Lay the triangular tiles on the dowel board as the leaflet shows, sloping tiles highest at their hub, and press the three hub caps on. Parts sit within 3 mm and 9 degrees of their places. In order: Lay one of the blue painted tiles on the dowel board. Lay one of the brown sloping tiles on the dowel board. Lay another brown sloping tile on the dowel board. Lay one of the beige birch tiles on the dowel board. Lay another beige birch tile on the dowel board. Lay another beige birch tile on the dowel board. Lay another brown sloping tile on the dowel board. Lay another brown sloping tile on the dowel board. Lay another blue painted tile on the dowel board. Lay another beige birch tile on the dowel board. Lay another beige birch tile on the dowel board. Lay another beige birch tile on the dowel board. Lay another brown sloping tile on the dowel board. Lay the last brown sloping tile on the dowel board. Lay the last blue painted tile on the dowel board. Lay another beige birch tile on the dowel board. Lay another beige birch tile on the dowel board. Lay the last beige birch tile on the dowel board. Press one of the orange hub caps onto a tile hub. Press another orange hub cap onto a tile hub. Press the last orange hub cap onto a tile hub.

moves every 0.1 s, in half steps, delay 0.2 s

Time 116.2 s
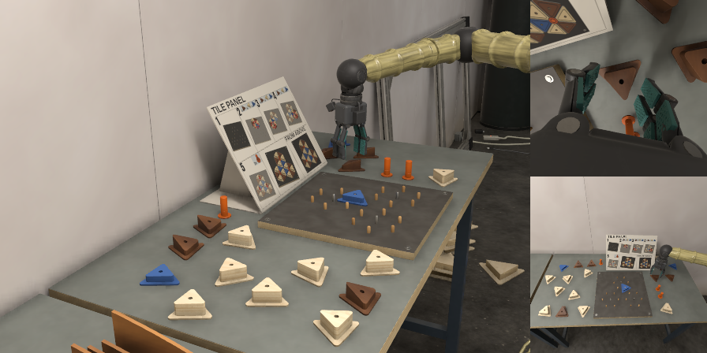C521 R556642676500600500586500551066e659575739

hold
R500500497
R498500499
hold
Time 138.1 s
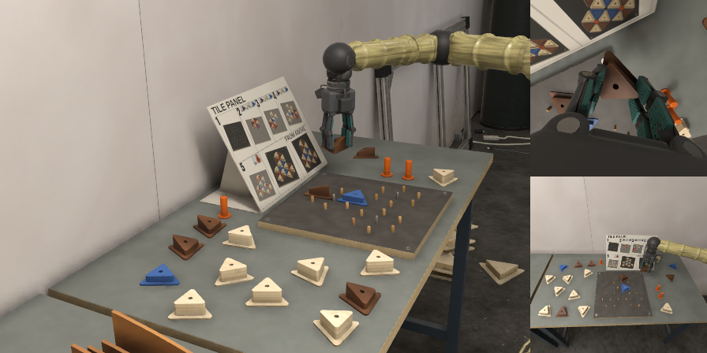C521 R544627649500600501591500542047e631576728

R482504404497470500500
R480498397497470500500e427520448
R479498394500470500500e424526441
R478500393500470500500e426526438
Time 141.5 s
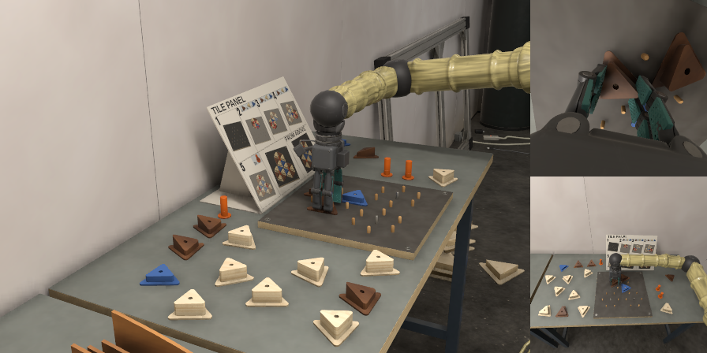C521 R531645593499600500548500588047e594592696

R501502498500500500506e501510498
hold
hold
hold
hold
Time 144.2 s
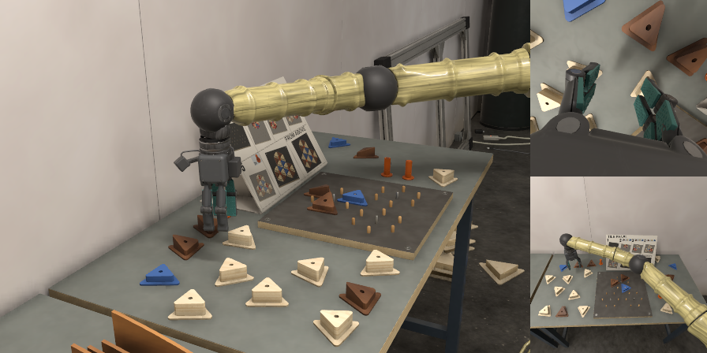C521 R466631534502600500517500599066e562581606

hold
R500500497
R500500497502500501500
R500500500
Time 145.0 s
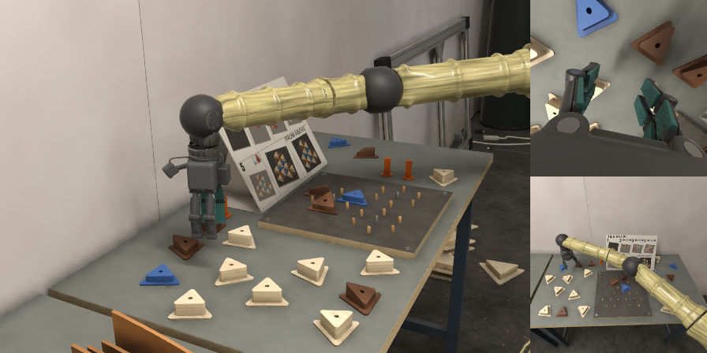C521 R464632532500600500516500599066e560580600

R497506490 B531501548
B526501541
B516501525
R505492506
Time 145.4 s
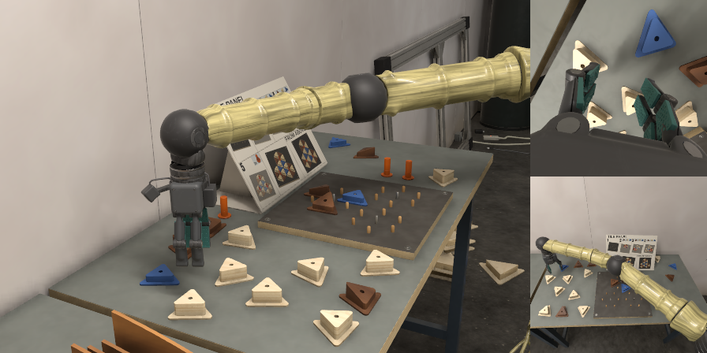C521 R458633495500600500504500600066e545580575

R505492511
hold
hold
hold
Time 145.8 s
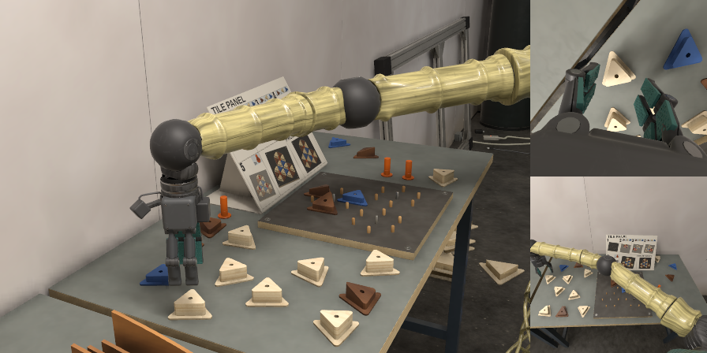C521 R458631489500600500501500600066e544580573

hold
hold
hold
hold
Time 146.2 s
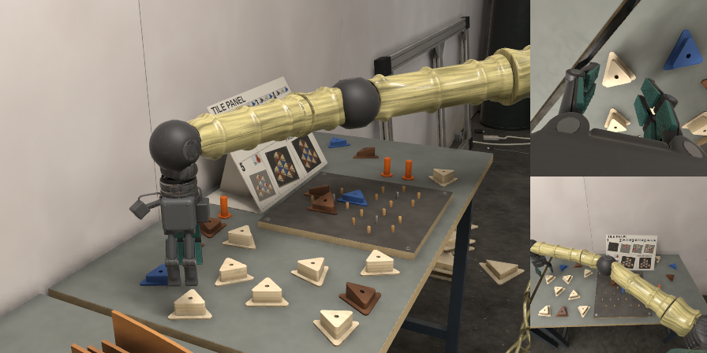C521 R458632488500600500501500600066e544580573

hold
hold
Re498478503
Re497464505
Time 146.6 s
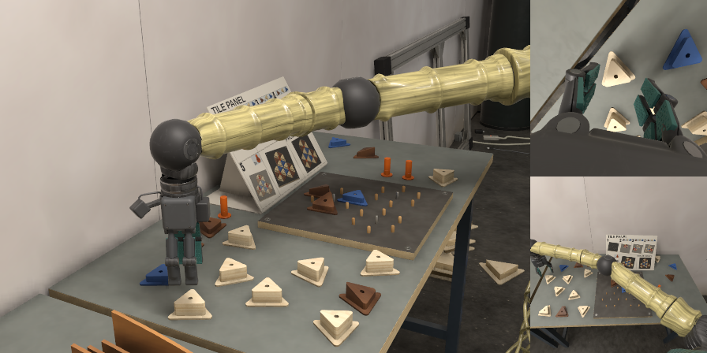C521 R458632488500600500501500600066e544580573

Re498466503
Re499466502
Re499464502
hold
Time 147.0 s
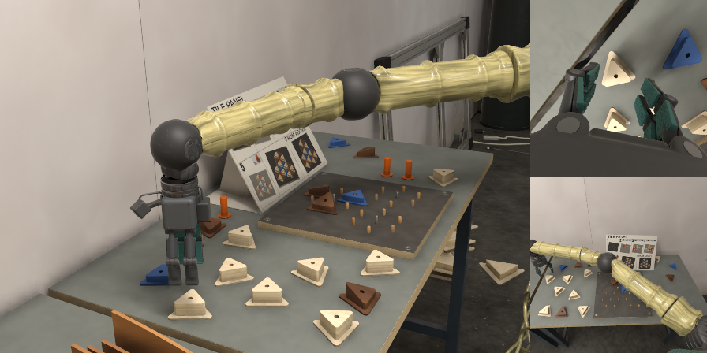C521 R458632488500600500501500600066e543572573

R501498498
R501500498
Re504446488
Re506430487
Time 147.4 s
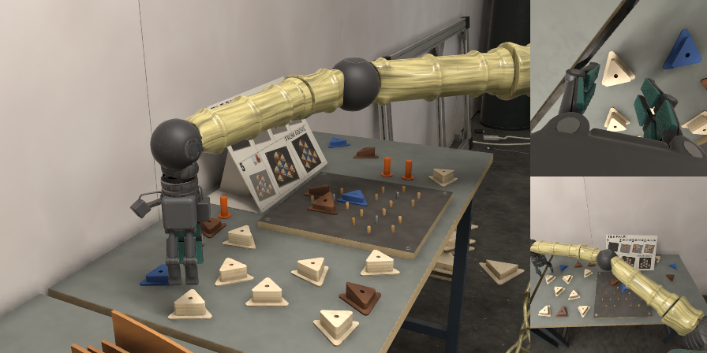C521 R458632488500600500501500600066e543570573

Re505446486
R502496501
hold
hold
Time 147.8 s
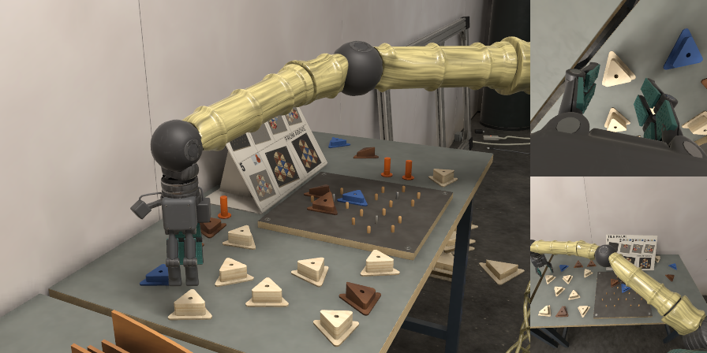C521 R458632488499600500501500600066e544560571

hold
hold
R503526500
R504552501
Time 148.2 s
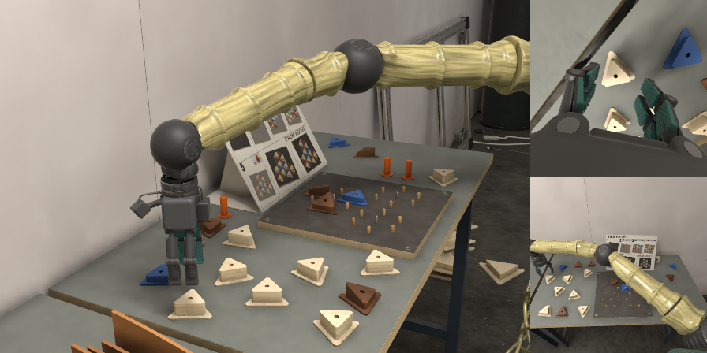C521 R458632488500600500501500600066e544560571

R504558501
R502546501
R502530501
R503518500
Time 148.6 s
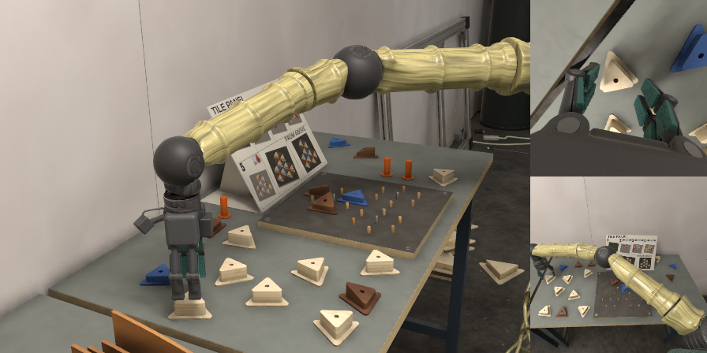C521 R458643488500600500501500600066e544565571

hold
R500502500
hold
R500498500500500500468
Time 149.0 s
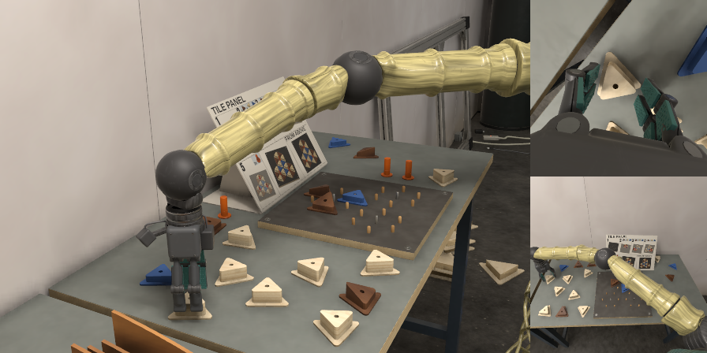C521 R458646488500600500501500600066e544566570

hold
hold
hold
hold
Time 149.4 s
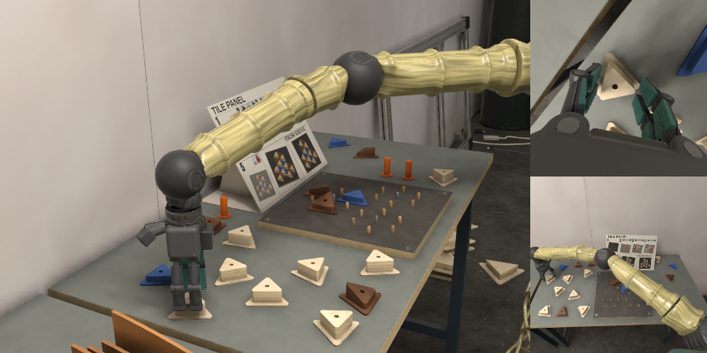C521 R458646488500600500501500600046e544566570

hold
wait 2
R502474501500498500500
R505446506500496500500e495472521
R514422522500492500500
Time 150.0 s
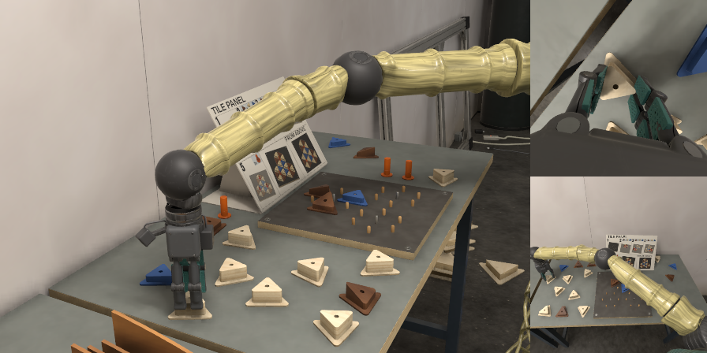C521 R458644488500600500500500600046e544565571

R524418542500488500500
R534430566500488497500
R545452581500488497500e493450620
R551474590500488497500e497464628
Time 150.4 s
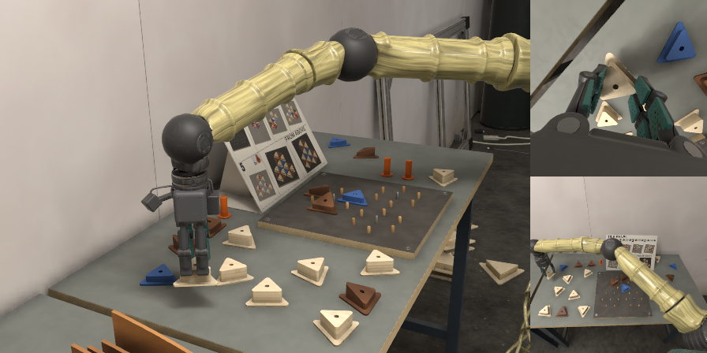C521 R464627500499600500492500600046e542551587

R552488596500488497500e502472622
R552496596501490498500e510478620
R555498595502490497500e515484614
R555498595501488496500e518488609
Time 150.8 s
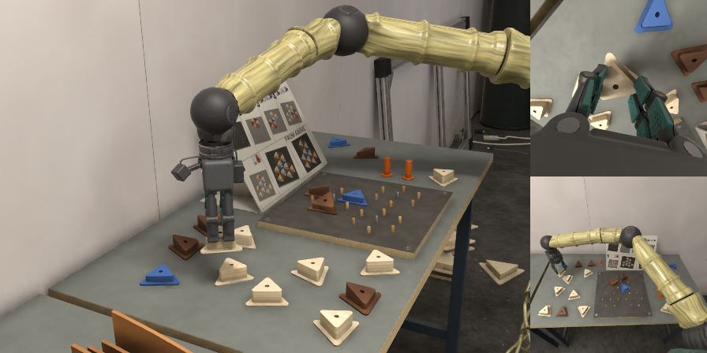C521 R474624517498600500484500599046e543544615

R554500597500488497500e523492609
R552500596501488498500e528494606
R553500594501488498500e532498604
R553500594501488498500e536500602
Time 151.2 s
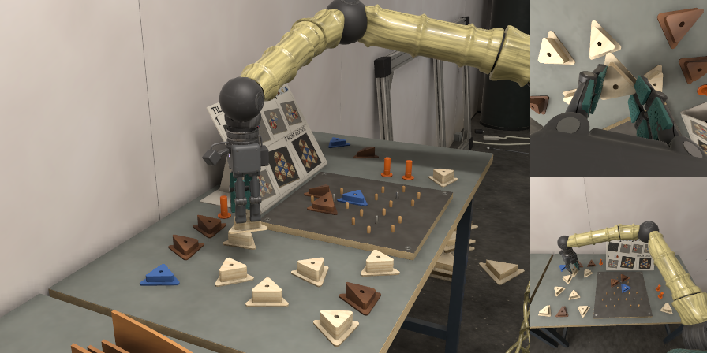C521 R486624539499600500475500597046e548542640

R554500597501488498500e540504599
R554500597501488498500e544506597
R555502595501488498500e548510595
R553500594502488497500e552514593
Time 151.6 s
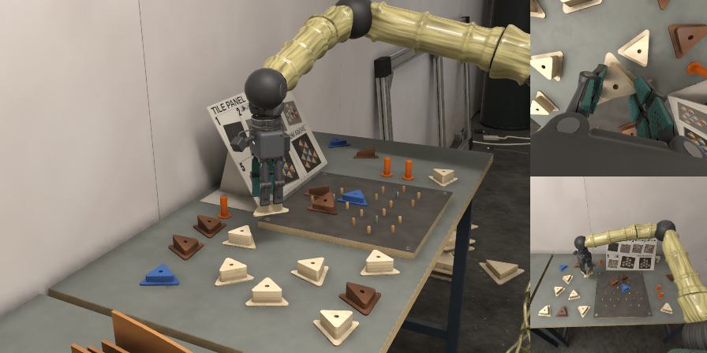C521 R499624562498600500466500594046e557543662

R553500594502488497500e556518591
R552500596501488498500e563520594
R554502597501488498500e567528592
R553508594501490498500
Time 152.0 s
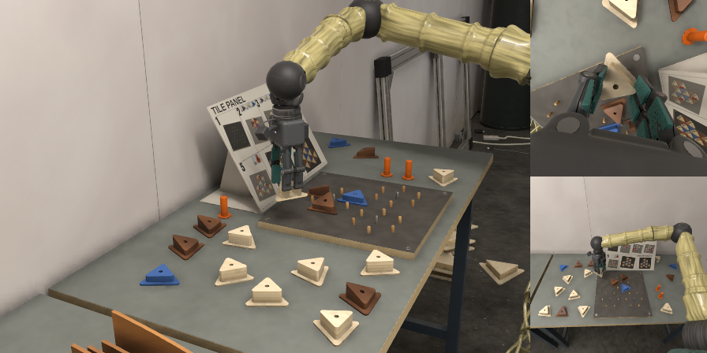C521 R510624583499600500457500590046e570546683

R551516590501490498500
R545530578501488498500
R536542563501490498500
R521544539501494498500
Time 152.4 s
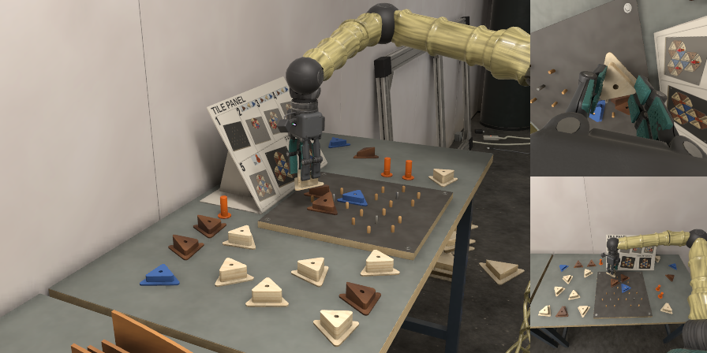C521 R520629602499600500450500586046e585554701

R510536517
R504520505
hold
R501498498
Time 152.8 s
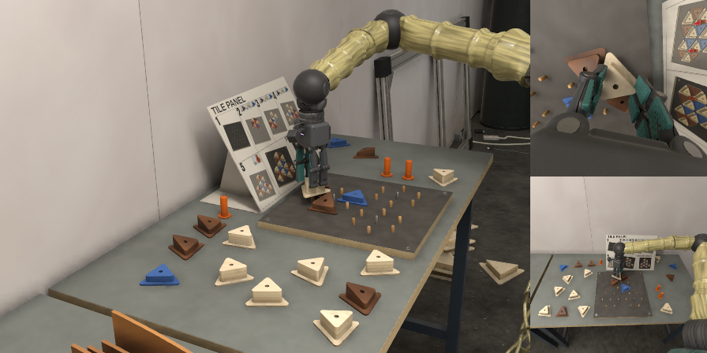C521 R522636606500600500448500586046e589558704

hold
hold
hold
hold
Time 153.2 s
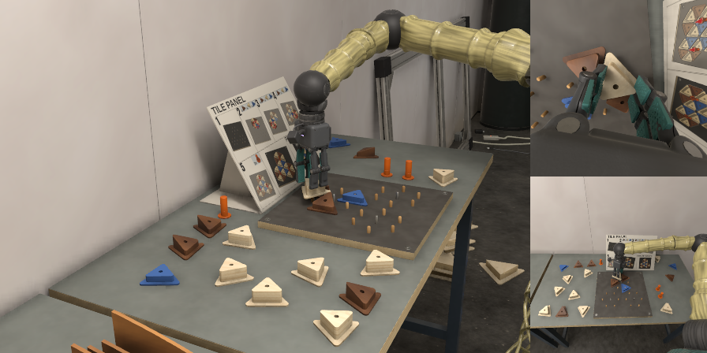C521 R522636606500600500448500586046e589557704

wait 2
R501502496
R499506494
R499512494
R501514498
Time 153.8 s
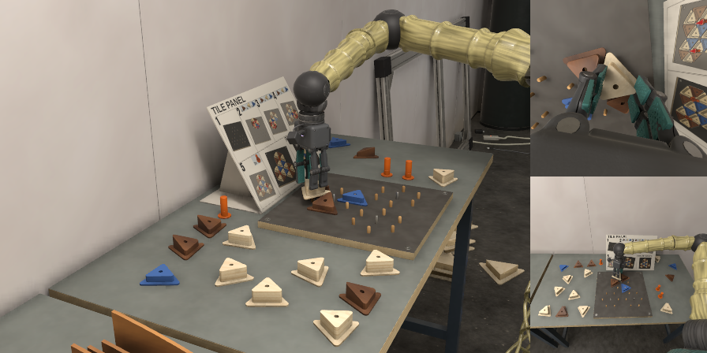C521 R522636605500600500448500586046e588557704

R503516500
R501516498
R501516498
R501512498
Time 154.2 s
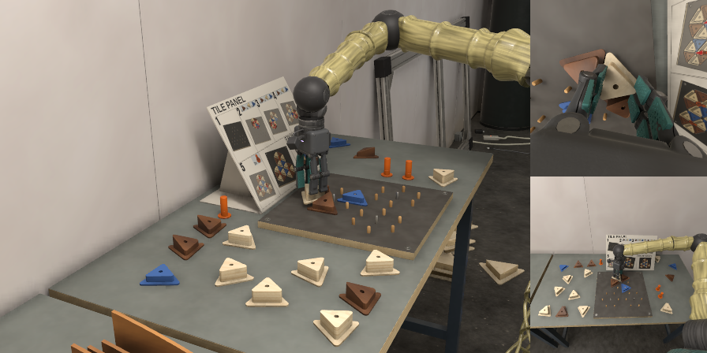C521 R522640605500600500448500586046e587558703

R501506498
hold
hold
R501500498500498500510
R501500498500498500508
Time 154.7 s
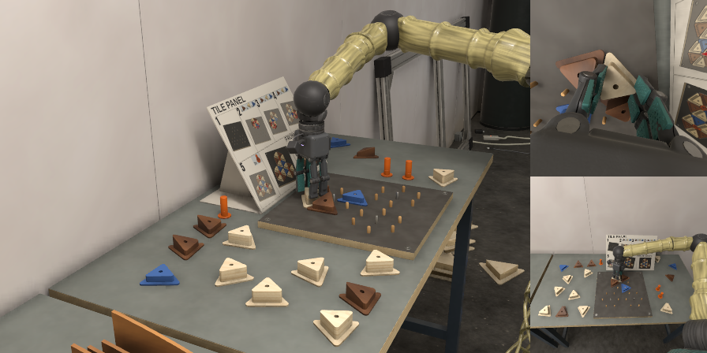C521 R522642605500600500448500586046e587558703

R501500498500500500500
hold
hold
hold
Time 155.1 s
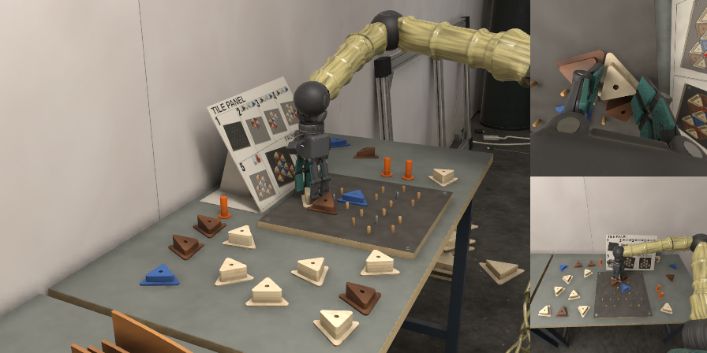C521 R522642605500600500448500585056e587558703

hold
hold
hold
R498476496
R493454490500498500512e498496499
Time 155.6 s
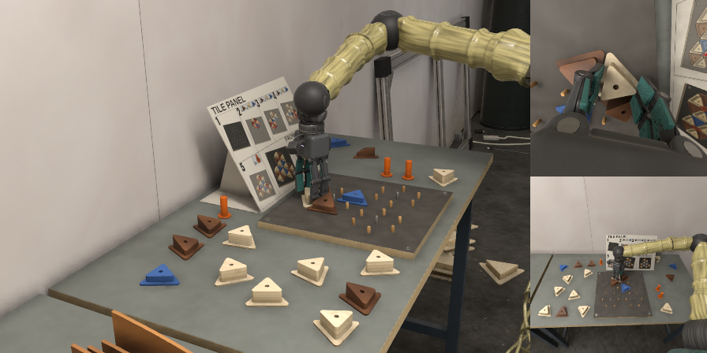C521 R522642605500600500448500585054e587558703

R471448465500496500500
R451460441500496500500
R437474423500494500500
R434486421500494500500
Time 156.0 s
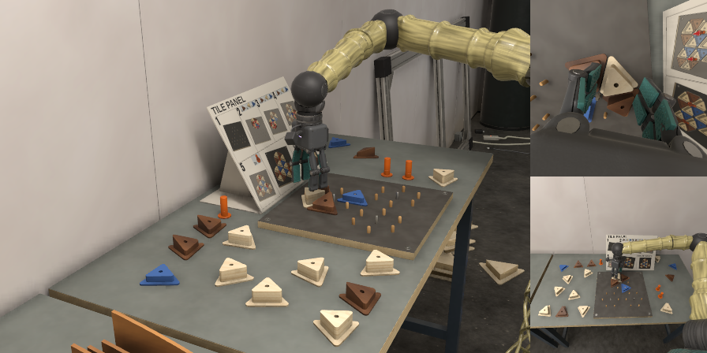C521 R516632598500600500446500584066e581554697

R435494422502494501500e433478418
R435498422502494501500e437484416
R434502421500496500500e443488418
R432502420499496502500e447490416
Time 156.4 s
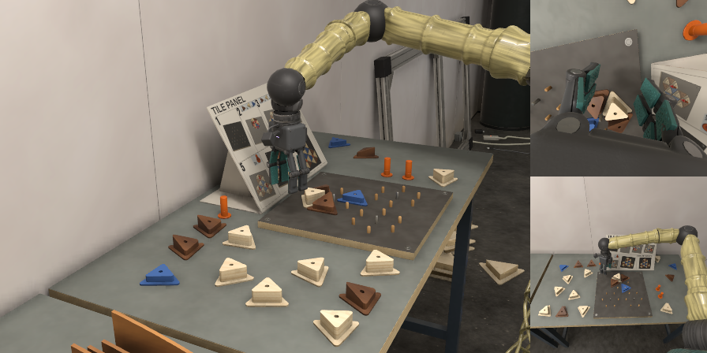C521 R501630581500600501442500582066e566548679

R435508422499494502500e449496412
R437516426499494502500e454502413
R446532435499494502500e461512423
R455542449e468520435
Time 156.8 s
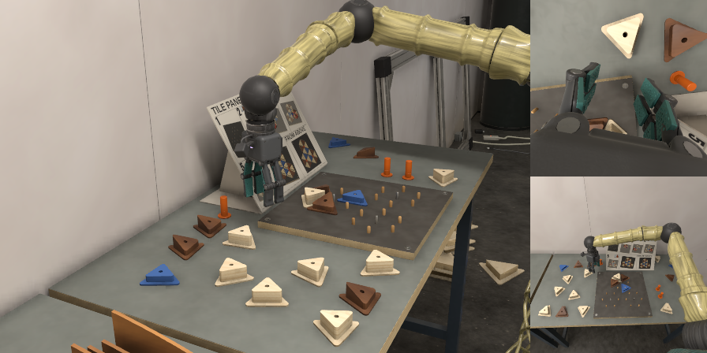C521 R487632564501600500439500579066e554547659

R472542470500498503500e481522462
R489536487
R500520497
hold
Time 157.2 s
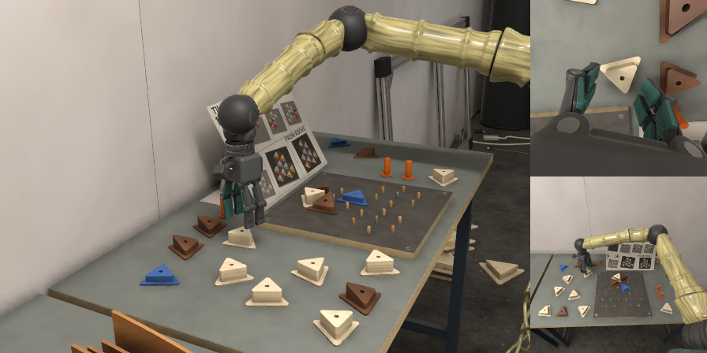C521 R480640556501600501437500578066e549551648

hold
R500500500
R500500500
hold
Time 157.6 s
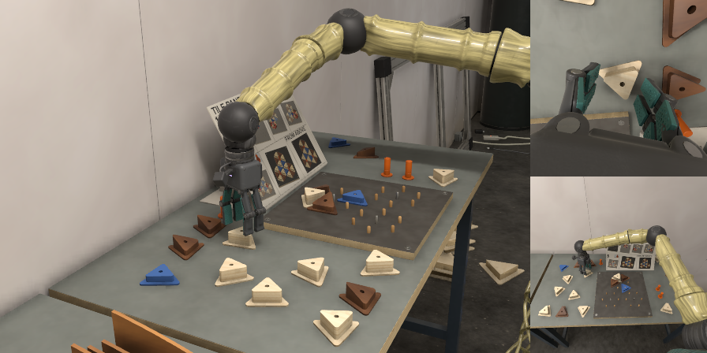C521 R480642556500600500437500578066e549551649

R502498501
hold
R502500501
hold
hold
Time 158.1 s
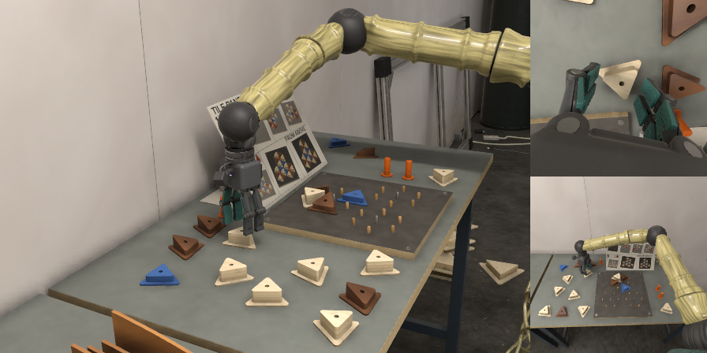C521 R480642556500600500437500578066e549551649

hold
Re501486496
Re502462487
Re502446477
R501498498e502444472
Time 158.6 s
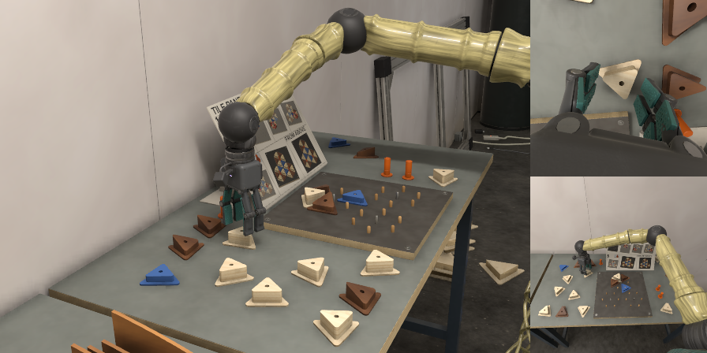C521 R480642556500600500437500578066e549547647

Re503442468
Re504442463
R501498498e505444462
Re506444457
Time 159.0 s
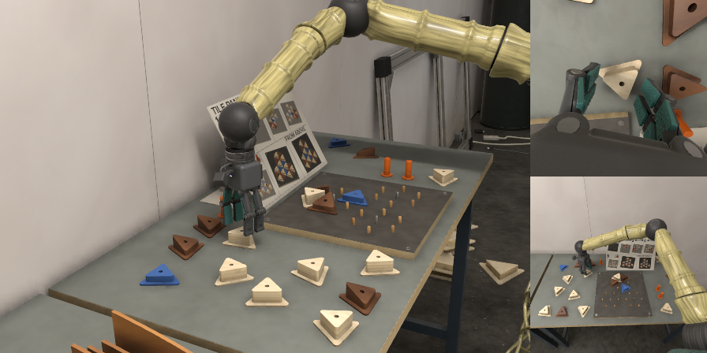C521 R480642556500600500437500578066e550535641

Re507444456
Re508448454
Re509450450
Re509452445
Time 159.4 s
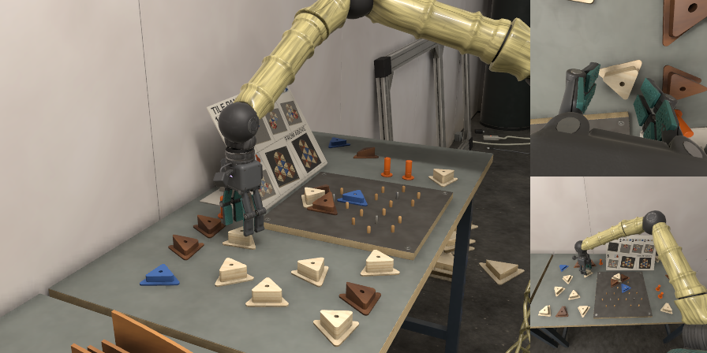C521 R480642556500600500437500578066e551523631

Re510456448
Re507474466
hold
hold
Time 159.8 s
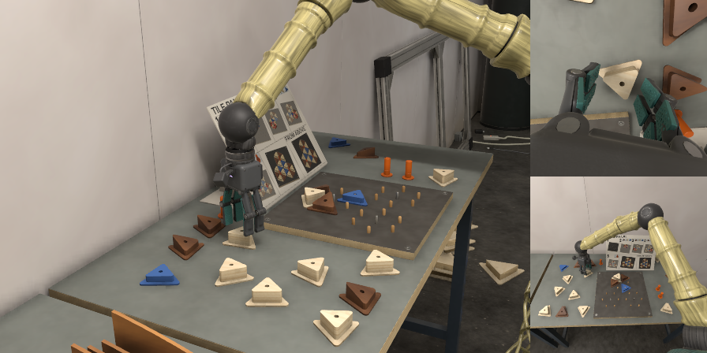C521 R480642556499600500437499578066e553514621

hold
hold
R501512498
R500522500500498500500
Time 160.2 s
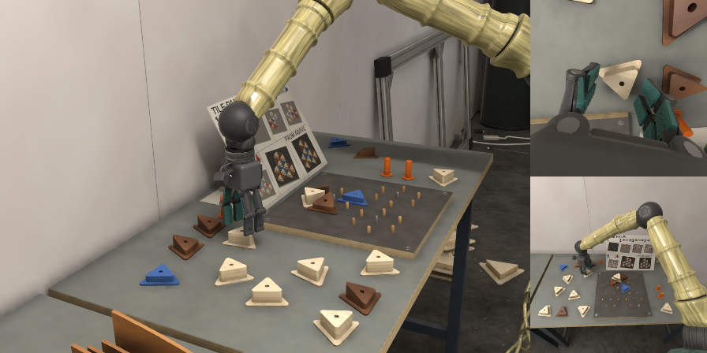C521 R480642556500600500437499578066e553514621

R498524499
R498514499
R501504498
hold
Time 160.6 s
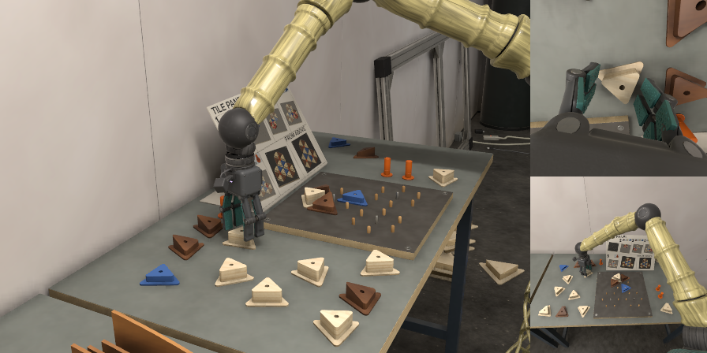C521 R480646556500600500437500577066e552517620

R503500500500500500469
hold
hold
hold
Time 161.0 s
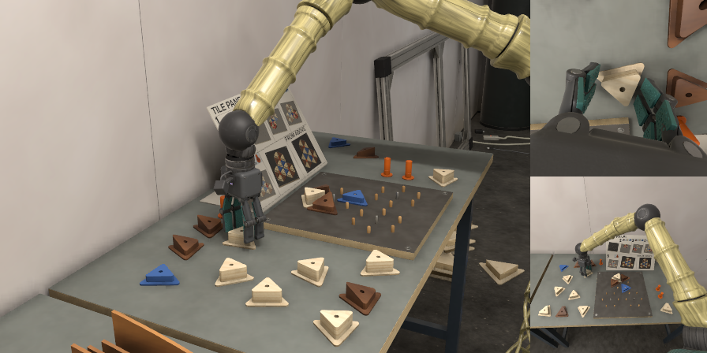C521 R480646556500600500437500577058e552517620

hold
hold
R503474500500496500500
R506444502500488500500
R522420511500478500500
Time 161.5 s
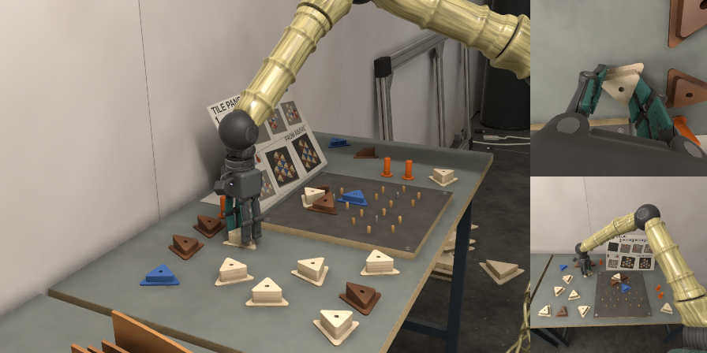C521 R480646556500600500436500577046e553516620

R543414523500470500500
R565430536500468500500e544450573
R581452545501468498500e544460583
R592474550500468497500
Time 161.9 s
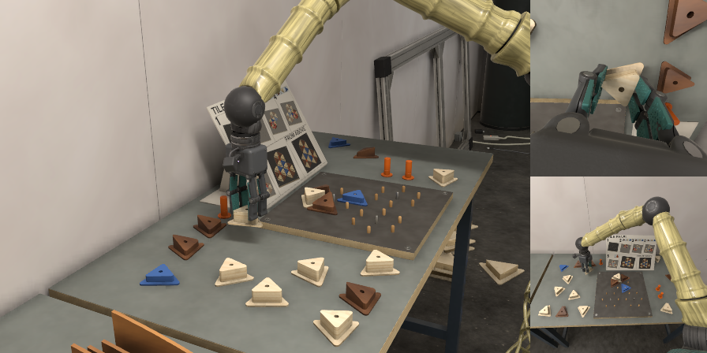C521 R489628561499600500422499562046e561505632

R595488553500466497500
R598496552501466498500e546482577
R598498552501466498500e546488577
R598500552501468498500e548492578
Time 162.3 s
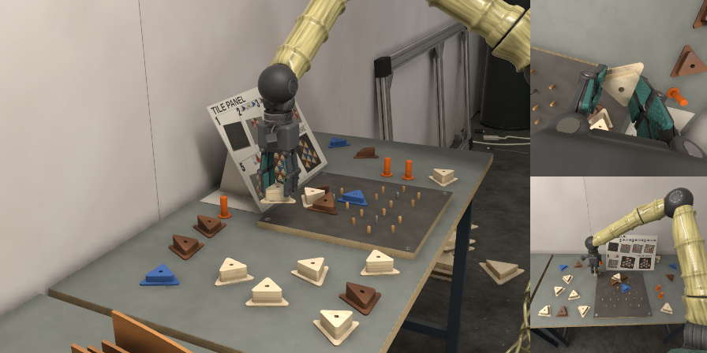C521 R509624573499600500409499540046e571498650

R598502552501468498500e549498579
R597508554501466498500e549502576
R595516553501466498500e546508570
R584530545501470498500e532514555
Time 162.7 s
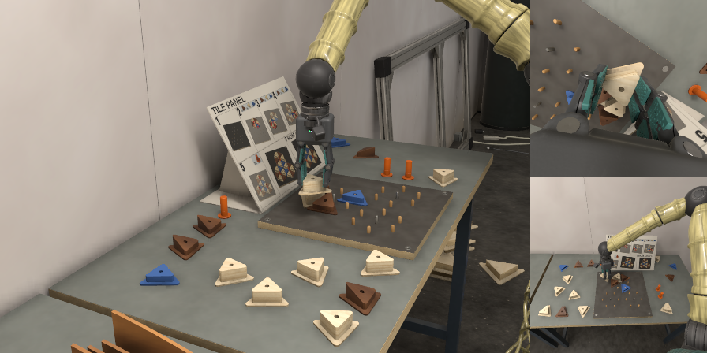C521 R527625583499600499402499520046e582497667

R566542535501474498500e517520539
R539542521501484498500e500518517
R519536508501492498500
R506520502
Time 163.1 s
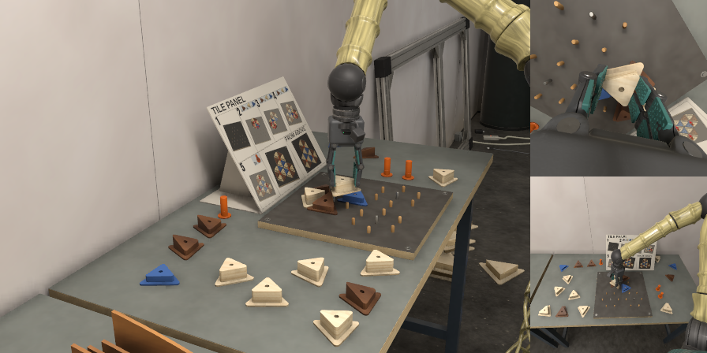C521 R544633592499600499400499498046e587501676

R503506500
hold
hold
hold
